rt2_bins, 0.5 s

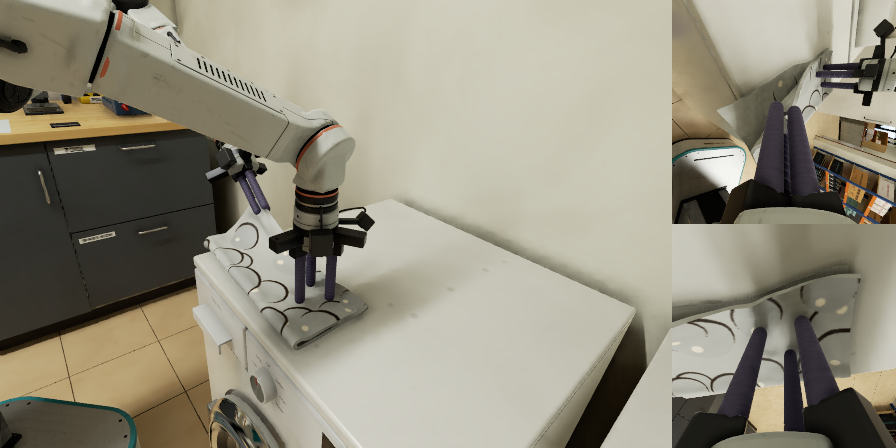R 712 82 29, 0 1 -100, 98 -20 0, 40. L 571 281 82, 56 -56 -62, 43 -44 79, 8. Camera 777 -424 406, -6 90 -44, 99 10 6

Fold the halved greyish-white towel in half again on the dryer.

0 128 128 128 128 128 128 166 126 112 152 128 128 128 244
